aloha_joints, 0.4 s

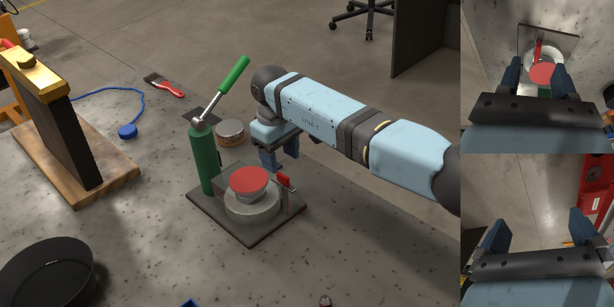R joints 85 0 -65 78 79 -114 75, 586 85 320, 0 0 -100, 0 100 0, 94. L joints 13 89 -14 94 89 -89 4, 472 695 179, 0 -1 -100, 0 100 -1, 50. Torso joints 330. Camera -148 1198 817, 68 -42 -61, -62 -77 -15
[0.227, 1.552, -0.241, 1.639, 1.557, -1.560, 0.072, 0.53, 1.483, -0.005, -1.128, 1.356, 1.377, -1.981, 1.302, 1.00, 0.330]

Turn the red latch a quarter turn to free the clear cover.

[0.221, 1.551, -0.245, 1.640, 1.552, -1.548, 0.073, 0.53, 1.483, -0.005, -1.128, 1.357, 1.377, -1.981, 1.302, 1.00, 0.330]
